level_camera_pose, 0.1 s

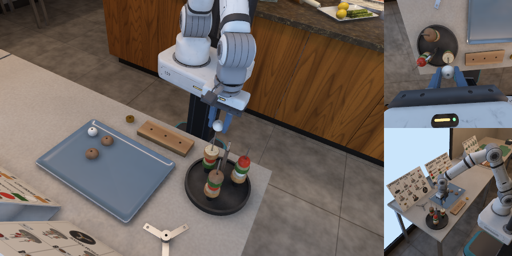R 122 491 523, 0 100 0, -88 0 48, 31. Base. Camera 708, 7 70 71, 99 -10 0
R531623381500600500412500548031 B500500500

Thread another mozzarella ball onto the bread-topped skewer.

R530623381500600500412500548027
